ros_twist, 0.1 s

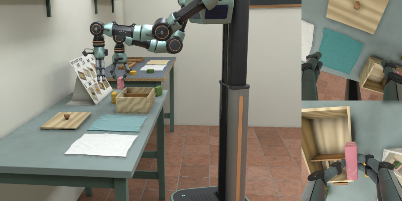R 497 -197 171, 0 -1 -100, 95 -30 0, 20, tips 0 -19 145, 12 18 146, -12 18 146. L 616 52 234, 0 0 -100, 0 -100 0, 126, tips 0 75 145, 12 -74 147, -12 -74 147. Base. Camera 658 1937 563, -15 -96 -24, -99 16 -2

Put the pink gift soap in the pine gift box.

right_twist: {linear: {x: 0.000, y: 0.000, z: 0.000}, angular: {x: 0.00, y: 0.00, z: 0.00}}
right_gripper: {position: 0.005}
right_thumb: {thumb_x: 0.000, thumb_y: 0.000, thumb_z: 0.000}
right_index: {index_x: 0.000, index_y: 0.000, index_z: 0.000}
right_middle: {middle_x: 0.000, middle_y: 0.000, middle_z: 0.000}
left_twist: {linear: {x: -0.003, y: 0.000, z: 0.001}, angular: {x: 0.00, y: 0.00, z: 0.00}}
left_gripper: {position: 0.126}
left_thumb: {thumb_x: 0.000, thumb_y: 0.000, thumb_z: 0.000}
left_index: {index_x: 0.000, index_y: 0.000, index_z: 0.000}
left_middle: {middle_x: 0.000, middle_y: 0.000, middle_z: 0.000}
cmd_vel: {linear: {x: -0.086, y: 0.000}, angular: {z: 0.00}}
